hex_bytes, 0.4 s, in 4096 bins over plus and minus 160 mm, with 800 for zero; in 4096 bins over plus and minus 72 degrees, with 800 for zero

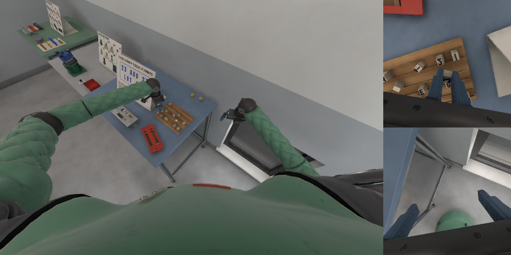R 255 692 480, -11 96 27, 99 14 -8, 110. L -230 721 604, 0 100 0, -33 0 94, 15. Base. Camera 798, 0 85 52, 100 0 0

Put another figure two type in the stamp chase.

7FE7F67FD800800800000CB0A0D7937FD801A3EEA4800800800
